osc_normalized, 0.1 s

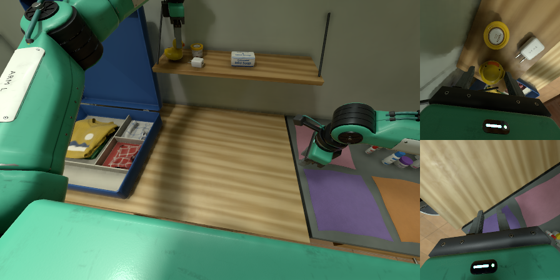R 454 -265 191, 18 0 -98, 91 -38 16, 30. L 796 241 412, 10 11 -99, -93 -35 -13, 70. Base. Head 9 52. Camera 130 11 646, 61 9 -79, 15 -99 0

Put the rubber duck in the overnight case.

[0.000, 0.000, 0.000, 0.000, 0.000, 0.000, 0.46, 0.002, 0.001, -0.023, 0.000, 0.000, 0.000, -0.28, 0.000, 0.000, 0.000, 0.000, 0.000]
